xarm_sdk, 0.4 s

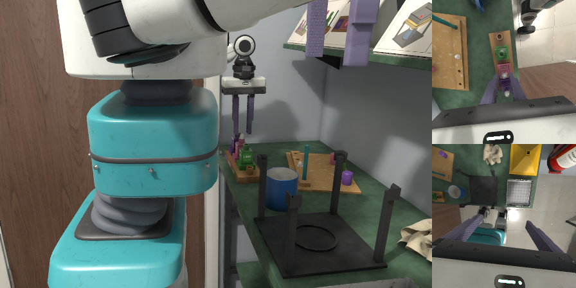R 277 -126 400, 0 0 -100, 0 -100 0, 128. L 249 469 123, 1 1 -100, -100 -9 -1, 30. Base. Camera 101 -575 427, 6 95 -32, 100 -6 1
right.set_servo_cartesian([277.4, -126.3, 400.3, 180.0, 0.0, 0.0])
right.set_gripper_position(850)
left.set_servo_cartesian([248.8, 469.4, 123.1, -179.6, 0.3, -84.7])
left.set_gripper_position(199)
base.move(0.0, 0.0, 0.0)

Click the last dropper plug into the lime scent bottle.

right.set_servo_cartesian([277.4, -126.2, 400.4, 180.0, 0.0, 0.0])
left.set_servo_cartesian([283.3, 471.7, 137.1, -179.5, 0.3, -84.7])
